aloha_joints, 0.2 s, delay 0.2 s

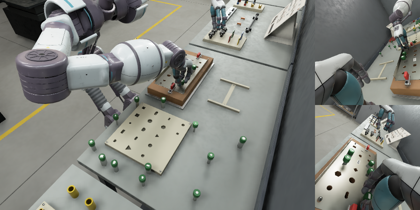R joints 135 44 -109 124 100 -38 -13, 560 19 931, 2 4 -100, 7 100 4, 15, tips 21 40 153, 34 73 155, 9 76 154. L joints 147 111 -107 119 -54 53 133, 522 484 1029, 29 -29 -91, -64 65 -41, 50, tips 21 -23 154, 30 -93 154, 6 -93 154. Torso joints 372. Base. Camera 925 -699 1567, -41 57 -71, 82 58 0
[2.565, 1.932, -1.860, 2.074, -0.935, 0.917, 2.317, 0.42, 0.021, -0.023, 0.154, 0.030, -0.093, 0.154, 0.006, -0.093, 0.154, 2.355, 0.771, -1.901, 2.162, 1.744, -0.658, -0.221, 0.12, 0.021, 0.040, 0.153, 0.034, 0.073, 0.155, 0.009, 0.076, 0.154, 0.372, 0.000, 0.000, 0.000]

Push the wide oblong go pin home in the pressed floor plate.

[2.564, 1.932, -1.861, 2.074, -0.935, 0.916, 2.316, 0.42, 0.021, -0.023, 0.154, 0.030, -0.093, 0.154, 0.006, -0.093, 0.154, 2.351, 0.770, -1.904, 2.161, 1.740, -0.656, -0.221, 0.18, 0.021, 0.035, 0.153, 0.033, 0.077, 0.155, 0.009, 0.080, 0.154, 0.372, 0.000, 0.000, 0.000]
